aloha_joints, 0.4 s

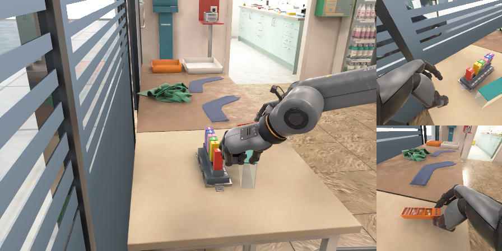R joints -14 13 -24 104 -36 -77 131, 468 -287 39, 52 7 -85, -2 -100 -9, 7, tips 16 28 123, 25 60 124, 6 44 65, -13 41 57. L joints 61 69 -79 91 95 -25 26, 654 223 172, -9 -42 -90, -98 20 1, 28, tips 17 -16 123, 26 -77 125, 6 -44 75, -13 -40 66. Torso joints 758. Base. Camera 807 884 552, -4 -91 -40, -100 4 1
[1.057, 1.201, -1.378, 1.594, 1.653, -0.432, 0.459, 0.29, 0.017, -0.016, 0.123, 0.026, -0.077, 0.125, 0.006, -0.044, 0.075, -0.013, -0.040, 0.066, -0.253, 0.223, -0.412, 1.811, -0.625, -1.337, 2.291, 0.07, 0.016, 0.028, 0.123, 0.025, 0.060, 0.124, 0.006, 0.044, 0.065, -0.013, 0.041, 0.057, 0.758, 0.000, 0.000, 0.000]

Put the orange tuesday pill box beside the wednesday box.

[1.058, 1.201, -1.378, 1.595, 1.653, -0.433, 0.460, 0.29, 0.017, -0.016, 0.123, 0.027, -0.077, 0.125, 0.006, -0.044, 0.075, -0.013, -0.040, 0.066, -0.220, 0.272, -0.441, 1.977, -0.643, -1.465, 2.145, 0.00, 0.019, 0.042, 0.120, 0.024, 0.046, 0.119, 0.006, 0.045, 0.064, -0.013, 0.041, 0.057, 0.757, 0.000, 0.000, 0.000]
